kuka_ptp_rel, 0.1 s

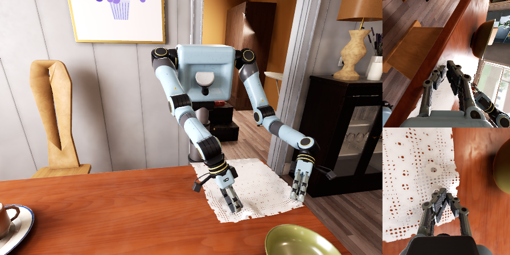R joints 57 -11 30 15 -62 -92, 706 -27 18, 33 38 -86, 93 2 37, 0. L joints 34 10 58 56 -55 -153, 692 206 15, 62 -55 -56, 41 -38 83, 2. Torso joints 407. Camera 1190 -276 527, -91 16 -38, 17 99 2

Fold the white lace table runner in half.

R: PTP_REL {A1 0.13, A2 0.07, A3 -0.23, A4 0.09, A5 0.08, A6 -0.08}
R: GRIP(0.1)
L: PTP_REL {A1 0.08, A2 -0.02, A3 -0.33, A4 0.11, A5 0.13, A6 -0.24}
L: GRIP(0.0)
